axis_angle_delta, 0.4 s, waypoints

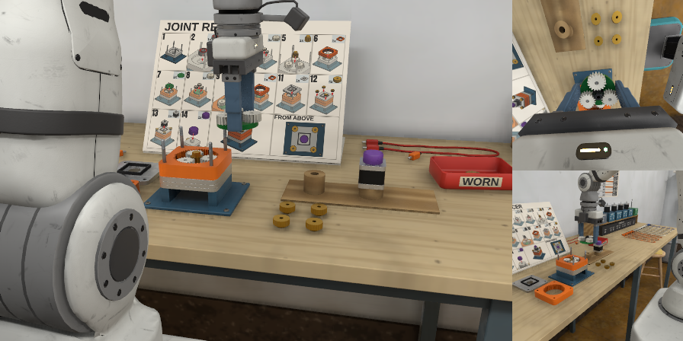R 480 -35 148, 0 -1 -100, -100 1 0, 63. Base. Camera -222 -220 334, 91 21 -35, 22 -97 -1

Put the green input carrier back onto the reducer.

position: 1.4 6.1 -0.3; rotation: 0.65 -0.30 -0.70 0.8; gripper: 5.9
base: 0.0 0.0 0.0
